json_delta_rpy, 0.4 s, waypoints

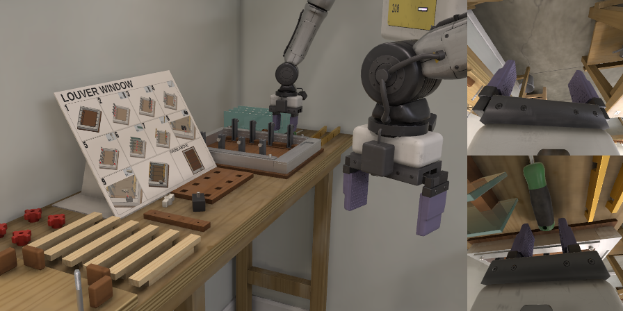R 190 -655 54, 3 4 -100, -83 55 0, 45. L 267 403 198, 0 0 -100, -58 82 0, 94. Base. Camera 527 1003 453, -10 -95 -28, -99 10 0

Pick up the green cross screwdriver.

{"right": {"position": {"x": 0.1, "y": 0.2, "z": -36.2}}, "left": {"position": {"x": 0.0, "y": 0.1, "z": 0.0}}, "base": {"forward": 0.1, "left": 0.1, "turn_left": 0.0}}
